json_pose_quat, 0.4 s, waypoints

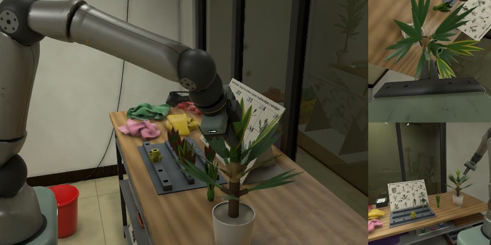R 560 -179 346, 49 30 -82, 44 73 53, 2. Base. Camera 230 -918 703, 26 89 -37, 96 -29 -2
{"arm": {"position": [0.560, -0.179, 0.346], "rotation": [0.196, 0.293, 0.908, 0.227], "gripper": 0.002}, "base": [0.000, 0.000, 0.000]}

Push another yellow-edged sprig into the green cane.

{"arm": {"position": [0.562, -0.175, 0.337], "gripper": 0.000}}
